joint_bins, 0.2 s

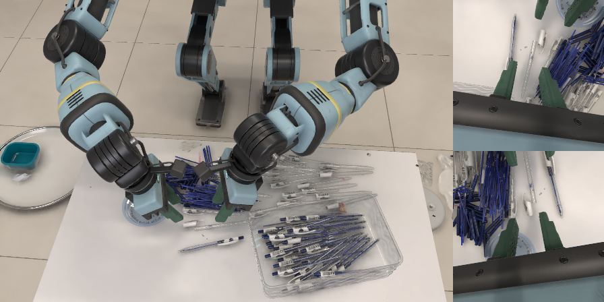R joints 112 16 -62 57 -98 85 -71, 702 -90 80, -11 39 -91, 97 25 -1, 32. L joints 109 9 -60 66 64 -80 -30, 700 2 90, 8 -35 -93, -97 -24 1, 34. Torso joints 4. Camera 1211 79 893, -63 -7 -77, -9 100 -2

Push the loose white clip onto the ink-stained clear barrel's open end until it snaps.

125 125 126 125 126 124 126 56 120 134 127 134 126 132 126 51 128
